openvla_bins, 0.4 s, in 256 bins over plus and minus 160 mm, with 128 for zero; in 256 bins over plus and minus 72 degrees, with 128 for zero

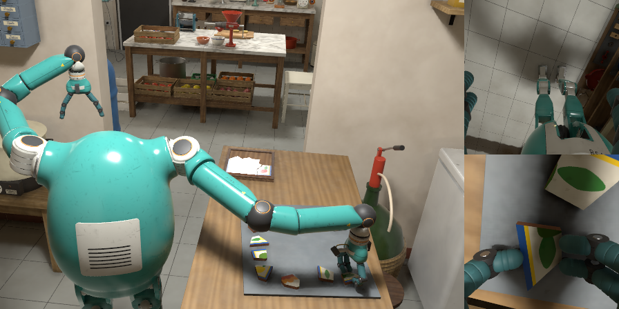R 373 388 1388, -4 89 46, -29 -45 84, 31, tips 0 -25 129, 12 23 130, -12 23 130. L -592 -161 1730, -4 89 46, 98 -5 18, 126, tips 0 75 145, 12 -74 147, -12 -74 147. Base. Camera 993, 4 -89 -46

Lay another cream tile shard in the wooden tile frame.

122 107 135 128 134 131 33 128 130 127 128 126 128 128 126 127 128 128 128 128 128 128 255 128 128 128 128 128 128 128 128 128 128 128 128
